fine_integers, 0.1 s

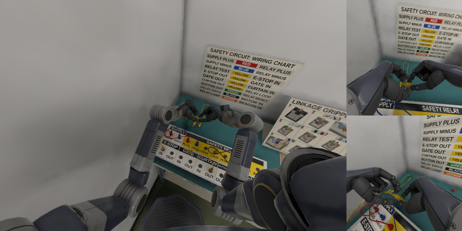R 466 -232 185, 18 65 -73, 96 -27 -1, 1, tips 16 36 124, 16 59 126, 7 45 62, -10 43 56, -22 42 51. L 473 -204 202, -18 -64 -74, -96 27 0, 25, tips 15 -27 124, 24 -66 125, 6 -67 125, -10 -40 66, -22 -39 59. Base. Head -11 52. Camera 107 -16 708, 61 -12 -78, -19 -98 0
46606,-23187,18470,-20524,-15513,-7980,98,1599,3606,12412,1582,5886,12593,689,4521,6217,-984,4306,5568,-2204,4207,5094,47267,-20351,20215,15056,-19916,5769,2458,1512,-2703,12403,2364,-6632,12533,607,-6691,12524,-987,-4028,6579,-2163,-3915,5928,0,0,0,-1920,8990

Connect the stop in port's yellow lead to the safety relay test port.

46626,-23195,18455,-20521,-15509,-7982,0,1606,4412,12208,1713,4993,12325,686,4528,6218,-994,4329,5547,-2139,4128,5079,47107,-20810,19337,15078,-19909,5776,1649,1512,-3103,12403,2364,-6132,12533,607,-6191,12524,-991,-4013,6552,-2166,-3926,5970,8,8,4,-1904,8981
